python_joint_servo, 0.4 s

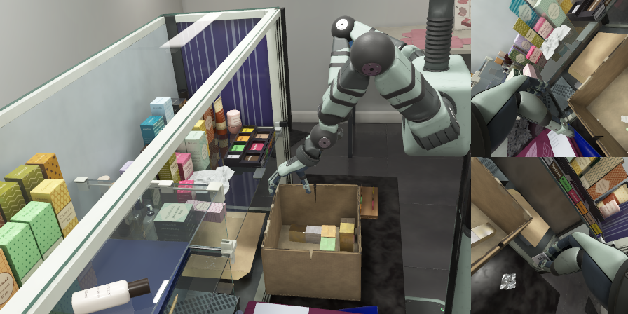R joints 119 28 27 133 31 44 -7, 418 -179 248, -1 4 -100, 100 1 -1, 0, tips 12 32 104, 17 44 105, 3 43 105, -10 40 102. L joints 152 27 14 138 26 22 -9, 436 225 368, 1 1 -100, -100 -1 -1, 81, tips 13 10 103, 18 -89 104, 3 -89 105, -11 -90 102. Torso joints 824. Base. Camera 221 1354 1093, 27 -84 -46, -96 -25 -11
right.servo_j([2.085, 0.497, 0.471, 2.321, 0.543, 0.776, -0.123])
right.gripper.move(0.000)
right.move_thumb(0.012, 0.032, 0.104)
right.move_index(0.017, 0.044, 0.105)
right.move_middle(0.003, 0.043, 0.105)
right.move_ring(-0.010, 0.040, 0.102)
left.servo_j([2.660, 0.469, 0.237, 2.401, 0.451, 0.375, -0.155])
left.gripper.move(0.081)
left.move_thumb(0.013, 0.010, 0.103)
left.move_index(0.018, -0.089, 0.104)
left.move_middle(0.003, -0.089, 0.105)
left.move_ring(-0.011, -0.090, 0.102)
torso.move(0.824)
base.move(0.000, 0.000, 0.000)

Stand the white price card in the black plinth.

right.servo_j([2.239, 0.341, 0.654, 2.261, 0.668, 0.486, 0.140])
right.move_thumb(0.013, 0.039, 0.102)
right.move_index(0.017, 0.040, 0.103)
right.move_middle(0.003, 0.040, 0.104)
